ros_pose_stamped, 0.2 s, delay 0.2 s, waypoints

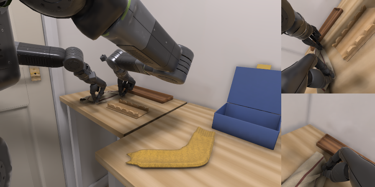R 564 -372 21, 19 18 -97, 68 -73 0, 0, tips 15 38 125, 24 48 125, 6 49 126, -10 42 57, -22 41 52. L 469 -243 21, 21 14 -97, -57 82 0, 0, tips 14 -41 125, 23 -45 124, 7 -49 126, -10 -42 57, -22 -41 52. Base. Camera -242 -285 273, 93 -22 -30, -22 -97 3
right_pose: {position: {x: 0.5639, y: -0.3723, z: 0.0213}, orientation: {x: -0.923, y: -0.362, z: -0.123, w: 0.047}}
right_gripper: {position: 0.0000}
right_thumb: {thumb_x: 0.0147, thumb_y: 0.0382, thumb_z: 0.1254}
right_index: {index_x: 0.0237, index_y: 0.0475, index_z: 0.1248}
right_middle: {middle_x: 0.0058, middle_y: 0.0495, middle_z: 0.1261}
right_ring: {ring_x: -0.0100, ring_y: 0.0420, ring_z: 0.0572}
right_little: {little_x: -0.0215, little_y: 0.0410, little_z: 0.0522}
left_pose: {position: {x: 0.4687, y: -0.2435, z: 0.0211}, orientation: {x: -0.297, y: 0.946, z: 0.037, w: 0.124}}
left_gripper: {position: 0.0000}
left_thumb: {thumb_x: 0.0138, thumb_y: -0.0411, thumb_z: 0.1247}
left_index: {index_x: 0.0232, index_y: -0.0453, index_z: 0.1239}
left_middle: {middle_x: 0.0065, middle_y: -0.0487, middle_z: 0.1255}
left_ring: {ring_x: -0.0099, ring_y: -0.0421, ring_z: 0.0571}
left_little: {little_x: -0.0218, little_y: -0.0414, little_z: 0.0517}
base: {forward: 0.0000, left: 0.0000, turn_left: 0.000}

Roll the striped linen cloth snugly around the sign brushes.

right_pose: {position: {x: 0.5638, y: -0.3720, z: 0.0215}, orientation: {x: -0.923, y: -0.362, z: -0.123, w: 0.047}}
right_gripper: {position: 0.0068}
right_thumb: {thumb_x: 0.0147, thumb_y: 0.0377, thumb_z: 0.1244}
right_index: {index_x: 0.0243, index_y: 0.0609, index_z: 0.1265}
right_middle: {middle_x: 0.0063, middle_y: 0.0567, middle_z: 0.1250}
right_ring: {ring_x: -0.0100, ring_y: 0.0404, ring_z: 0.0654}
right_little: {little_x: -0.0211, little_y: 0.0395, little_z: 0.0577}
left_pose: {position: {x: 0.4693, y: -0.2436, z: 0.0211}, orientation: {x: -0.298, y: 0.946, z: 0.037, w: 0.124}}
left_gripper: {position: 0.0049}
left_thumb: {thumb_x: 0.0153, thumb_y: -0.0377, thumb_z: 0.1246}
left_index: {index_x: 0.0238, index_y: -0.0582, index_z: 0.1252}
left_middle: {middle_x: 0.0066, middle_y: -0.0559, middle_z: 0.1256}
left_ring: {ring_x: -0.0098, ring_y: -0.0408, ring_z: 0.0636}
left_little: {little_x: -0.0209, little_y: -0.0390, little_z: 0.0591}
base: {forward: 0.0001, left: 0.0000, turn_left: 0.000}
